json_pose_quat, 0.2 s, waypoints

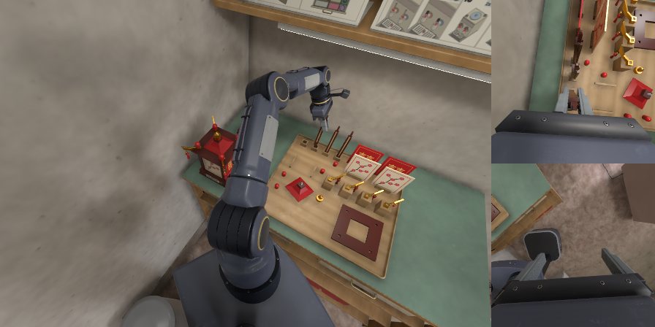R 343 -463 417, 0 0 -100, 0 -100 0, 110. L 603 465 158, 23 -35 -91, -84 -54 0, 16. Base. Head 62 55. Camera 7 64 793, 27 51 -82, 88 -47 0
{"right": {"position": [0.343, -0.463, 0.417], "rotation": [0.000, 1.000, 0.000, -0.001], "gripper": 0.110}, "left": {"position": [0.603, 0.465, 0.158], "rotation": [0.104, 0.857, -0.468, 0.189], "gripper": 0.016}, "base": [0.000, 0.000, 0.000], "head": [1.081, 0.959]}

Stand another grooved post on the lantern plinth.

{"left": {"position": [0.583, 0.489, 0.182], "rotation": [0.089, 0.891, -0.400, 0.196], "gripper": 0.000}}
